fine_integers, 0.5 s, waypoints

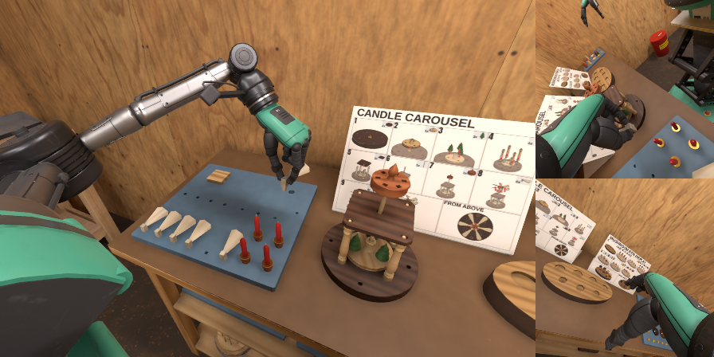R 382 -415 332, 25 0 -97, 97 0 25, 96, tips 15 -12 123, 21 106 124, 4 106 125, -13 107 122, -28 104 102. L 444 274 226, -3 -1 -100, -1 100 -1, 0, tips 15 -37 124, 16 -59 125, 7 -45 63, -10 -42 56, -22 -41 51. Base. Head 36 32. Camera 108 53 510, 64 50 -58, 59 -80 -5
38190,-41493,33229,20797,20857,2640,9600,1497,-1196,12309,2110,10565,12424,396,10618,12530,-1254,10669,12163,-2815,10436,10223,44400,27418,22576,180,-31135,124,0,1533,-3701,12419,1626,-5882,12517,651,-4520,6304,-1001,-4202,5623,-2159,-4143,5086,0,0,0,6363,5571

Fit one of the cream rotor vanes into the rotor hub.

38189,-41515,33213,20803,20863,2650,9600,1493,-1193,12310,2112,10562,12425,393,10616,12531,-1256,10666,12164,-2816,10434,10224,53311,14371,28106,-2083,-31234,-125,0,1655,-4910,12016,1723,-4656,12099,647,-4528,6305,-1007,-4209,5612,-2111,-4109,5140,-8,-1,1,6363,5571
